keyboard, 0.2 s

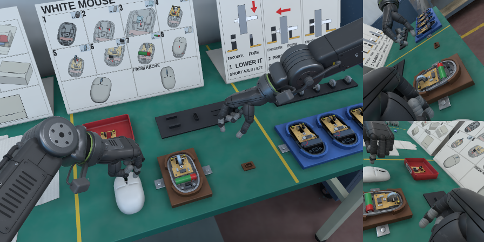R 101 505 426, -20 90 -38, -88 0 47, 15, tips 13 20 104, 13 59 105, 5 37 62, -8 33 56, -17 32 50. L -116 525 327, 12 99 -3, -83 9 -54, 0, tips 18 -37 68, 15 -40 104, 5 -37 63, -9 -34 56, -19 -33 50. Camera 596, -2 74 67, 100 3 0

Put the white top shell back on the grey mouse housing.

L> a8 f1 s4 i1 e7 j3
